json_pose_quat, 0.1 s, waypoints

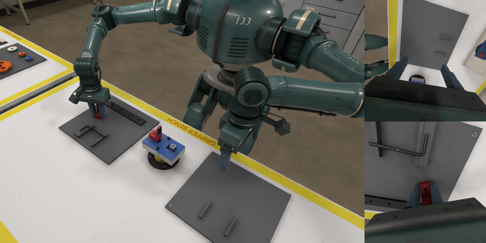R 436 -328 823, 0 0 -100, 42 -91 0, 24. L 429 225 982, 1 0 -100, 100 0 1, 85. Base. Camera 825 345 1459, -60 -42 -68, -59 80 3
{"right": {"position": [0.436, -0.328, 0.823], "rotation": [0.002, 0.976, 0.216, 0.001], "gripper": 0.024}, "left": {"position": [0.429, 0.225, 0.982], "rotation": [0.002, 0.706, 0.708, 0.003], "gripper": 0.085}, "base": [0.000, 0.000, 0.000]}

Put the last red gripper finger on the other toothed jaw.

{"right": {"position": [0.437, -0.326, 0.846], "gripper": 0.000}, "left": {"position": [0.430, 0.235, 0.984]}}
